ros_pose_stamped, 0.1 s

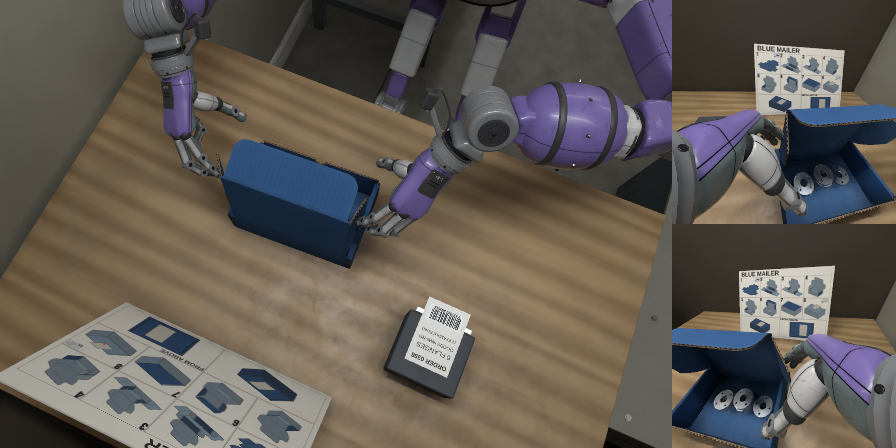R 564 -271 983, -6 59 -80, 99 -4 -11, 90, tips 15 -6 124, 23 99 126, 6 100 125, -10 40 66. L 553 -9 985, -2 -60 -80, -99 -10 10, 90, tips 15 6 125, 21 -99 125, 4 -99 125, -12 -99 122. Base. Camera 850 54 1792, -27 -12 -96, -38 92 -1
right_pose: {position: {x: 0.5637, y: -0.2714, z: 0.9829}, orientation: {x: -0.698, y: -0.644, z: -0.187, w: 0.251}}
right_gripper: {position: 0.0900}
right_thumb: {thumb_x: 0.0147, thumb_y: -0.0056, thumb_z: 0.1240}
right_index: {index_x: 0.0232, index_y: 0.0991, index_z: 0.1258}
right_middle: {middle_x: 0.0063, middle_y: 0.0996, middle_z: 0.1249}
right_ring: {ring_x: -0.0101, ring_y: 0.0402, ring_z: 0.0658}
left_pose: {position: {x: 0.5532, y: -0.0086, z: 0.9848}, orientation: {x: 0.715, y: -0.625, z: 0.198, w: 0.244}}
left_gripper: {position: 0.0898}
left_thumb: {thumb_x: 0.0148, thumb_y: 0.0057, thumb_z: 0.1248}
left_index: {index_x: 0.0215, index_y: -0.0994, index_z: 0.1249}
left_middle: {middle_x: 0.0044, middle_y: -0.0989, middle_z: 0.1254}
left_ring: {ring_x: -0.0123, ring_y: -0.0994, ring_z: 0.1221}
base: {forward: 0.0000, left: 0.0000, turn_left: 0.000}

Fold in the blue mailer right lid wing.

right_pose: {position: {x: 0.5617, y: -0.2668, z: 0.9819}, orientation: {x: -0.697, y: -0.645, z: -0.187, w: 0.252}}
right_gripper: {position: 0.0894}
right_thumb: {thumb_x: 0.0150, thumb_y: -0.0063, thumb_z: 0.1240}
right_index: {index_x: 0.0235, index_y: 0.0979, index_z: 0.1254}
right_middle: {middle_x: 0.0063, middle_y: 0.0994, middle_z: 0.1249}
right_ring: {ring_x: -0.0101, ring_y: 0.0402, ring_z: 0.0659}
left_pose: {position: {x: 0.5531, y: -0.0104, z: 0.9849}, orientation: {x: 0.714, y: -0.626, z: 0.198, w: 0.244}}
left_gripper: {position: 0.0895}
left_thumb: {thumb_x: 0.0149, thumb_y: 0.0056, thumb_z: 0.1248}
left_index: {index_x: 0.0223, index_y: -0.0992, index_z: 0.1256}
left_middle: {middle_x: 0.0044, middle_y: -0.0984, middle_z: 0.1251}
left_ring: {ring_x: -0.0126, ring_y: -0.0991, ring_z: 0.1221}
base: {forward: 0.0001, left: 0.0000, turn_left: 0.000}
